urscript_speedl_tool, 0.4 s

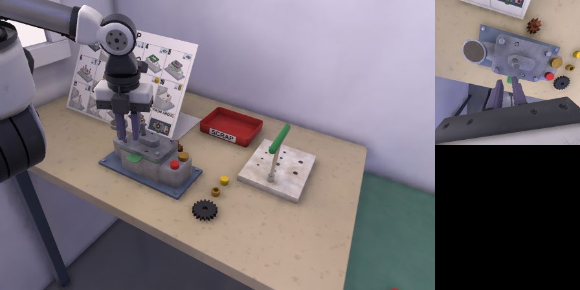R -176 390 572, 0 100 0, 100 0 0, 19. Base. Camera 517, 4 58 81, 100 -7 0

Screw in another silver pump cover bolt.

speedl(in_tool([0.033, -0.024, 0.005, -0.01, -0.01, -1.92]), a=5)
rq_move(211)
set_base([0.000, 0.000, 0.000])
